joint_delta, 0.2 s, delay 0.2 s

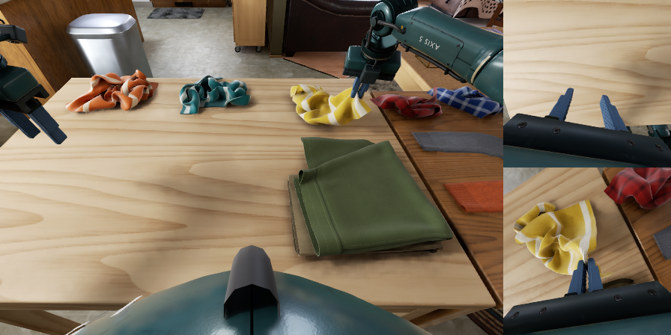R joints 89 27 -86 48 -103 78 37, 684 -280 918, 30 -8 -95, -26 -96 0, 6. L joints 91 71 -76 103 92 -99 17, 442 372 980, 9 -2 -100, -27 -96 0, 50. Torso joints 333. Base. Head 0 48. Camera 108 0 1259, 67 0 -74, 0 -100 0

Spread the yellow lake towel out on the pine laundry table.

R509491502485502508492501 E500500
